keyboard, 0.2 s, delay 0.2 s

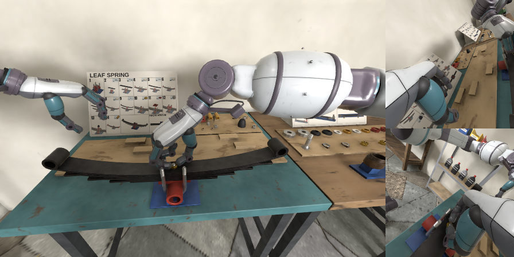R -55 302 302, -7 100 -3, -92 -7 -38, 3, tips 25 41 133, 27 74 136, 9 54 87. L -335 228 427, 19 97 18, -69 26 -68, 57, tips 21 -19 153, 30 -97 155, 6 -96 155. Base. Head -4 31. Camera 397, 0 52 86, 100 0 0

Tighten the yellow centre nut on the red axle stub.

R> e8 x2 index 0 1 0 middle 0 0 -3 L> x1
